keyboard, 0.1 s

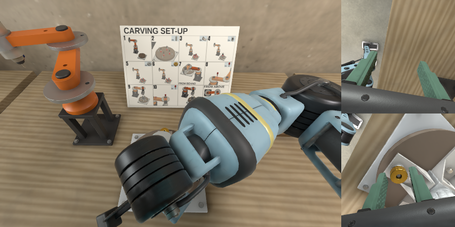R -20 385 86, 0 99 14, -75 -9 66, 37. L -480 261 51, -1 100 1, 2 -1 100, 68. Base. Head 0 50. Camera 468, 0 77 64, 100 0 0

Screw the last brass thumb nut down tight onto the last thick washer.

R> q5 l1
